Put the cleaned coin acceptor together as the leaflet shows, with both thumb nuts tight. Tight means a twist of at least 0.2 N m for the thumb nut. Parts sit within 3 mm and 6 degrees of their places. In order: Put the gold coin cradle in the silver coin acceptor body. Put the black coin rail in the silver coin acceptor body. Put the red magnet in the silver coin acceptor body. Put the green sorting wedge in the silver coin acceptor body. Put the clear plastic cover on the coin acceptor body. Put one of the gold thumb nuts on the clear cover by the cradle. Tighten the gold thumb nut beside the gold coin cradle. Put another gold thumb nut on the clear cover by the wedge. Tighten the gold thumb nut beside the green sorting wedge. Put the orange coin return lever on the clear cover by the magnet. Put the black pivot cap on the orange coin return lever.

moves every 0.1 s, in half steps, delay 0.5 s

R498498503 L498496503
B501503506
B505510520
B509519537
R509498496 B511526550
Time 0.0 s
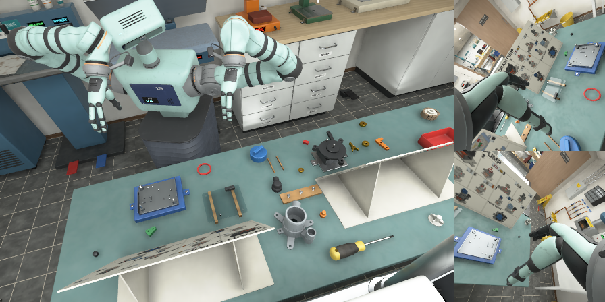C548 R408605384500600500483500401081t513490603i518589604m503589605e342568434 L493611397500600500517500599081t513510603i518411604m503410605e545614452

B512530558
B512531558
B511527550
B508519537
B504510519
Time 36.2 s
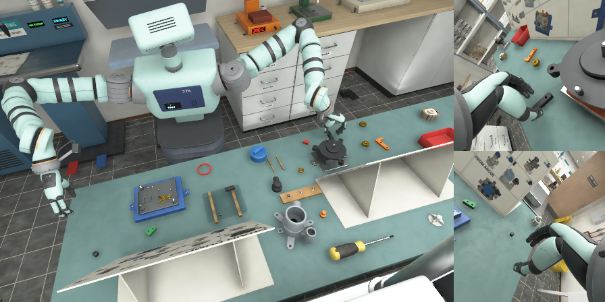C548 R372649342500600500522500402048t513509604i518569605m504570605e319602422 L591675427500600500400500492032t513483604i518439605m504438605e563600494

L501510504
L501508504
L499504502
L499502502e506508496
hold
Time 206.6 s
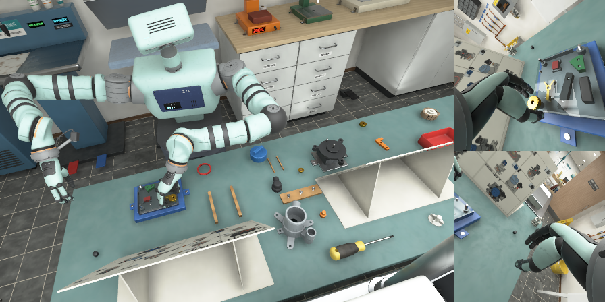C548 R370646350500600500526500403035t512516605i518563605m503563606e316601429 L440669357500600500549500587037t513486605i517436605m503436605e525625397

Lt500496500i500506500m500505500
Lt500496500
Lt500495500i500506500m500505500
Lt500495500i500506500m500505500
Lt500495500i500506500m500505500
Lt500501500i500506500m500505500
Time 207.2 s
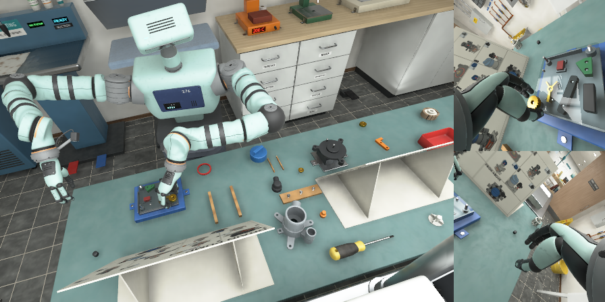C548 R370646350500600500526500403035t512516605i518563605m503563606e316601429 L440669356500600500545500589032t513483605i517439606m503438605e524624396

Li500501499m500505500
L501498503500502500500t500497499i500503499m501500500
L503498503500514500500t501489498i500507498m500501499
L503496503500526500500t501484496i500510497m500502498
L501496503500532500500m500504498
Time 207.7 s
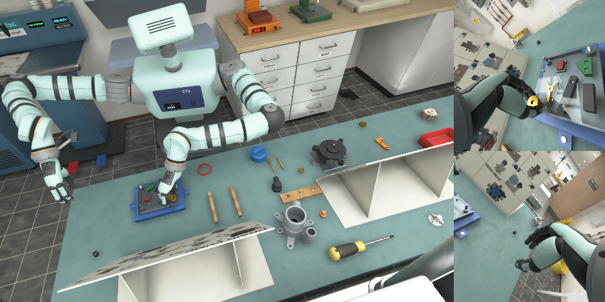C548 R370646350500600500526500403035t512516605i518563605m503563606e316601429 L440669356500600500545500589021t513480605i518447606m503446605e523624396

L501496503500536500500t500485496i499510497
L502496501499536502500t500484495m500504498
L502496501499536502500t499482494i499511496m500505498
L502496501500534500500
L502496501500530500500t497483495
L502496501500520500500m501503499
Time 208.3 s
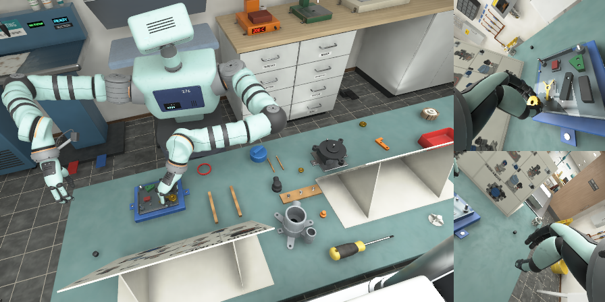C548 R370646350500600500526500403035t512516605i518563605m503563606e316601429 L440669357501600500562500578017t514478604i518449605m503447605e526627397

hold
Lt494483494
hold
L502496501500502500500t493481493i499512495m500503499
L502496501500508500500t493480493i499513495m500504499
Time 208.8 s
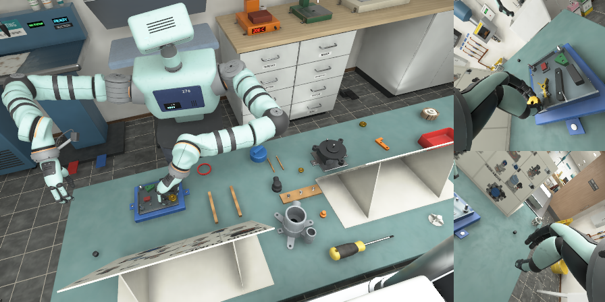C548 R370646350500600500526500403035t512516605i518563605m503563606e316601429 L440669357500600500583500556015t518477604i518449605m503448604e527630398

L504496501500516500500t492479493i500514495
L504496501500520500500
L502496501500520500500
L502496501500514500500t491480493m501505498
Li498511495
hold
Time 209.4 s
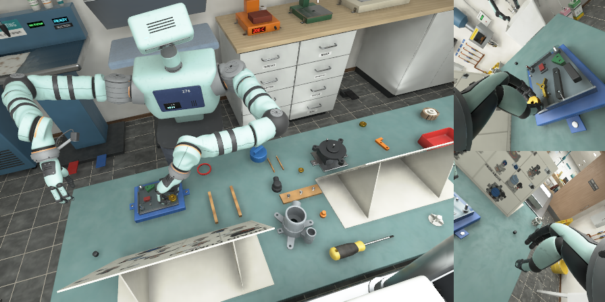C548 R370646350500600500526500403035t512516605i518563605m503563606e316601429 L440669357500600500586500551015t518476604i517449605m503448604e527631398

Lt490481492
Lt493485495i499508497m501505498
Lt497495498i500502499m500502499
Lt501500500i500499501m499500500
Lt501501500i500498500m499499500
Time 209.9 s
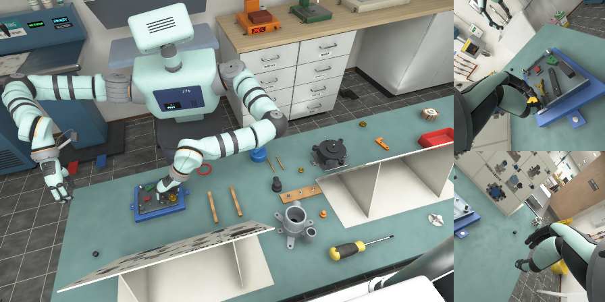C548 R370646350500600500526500403035t512516605i518563605m503563606e316601429 L440669357500600500591500541013t518475604i519451605m503448605e527632398

Lt500501500i500498500m500499500
Lt499502500i500497500m500498500
Lt498505500i500492500m500495500
Lt495508500i500488500m500493500
Lt493508500i499491500
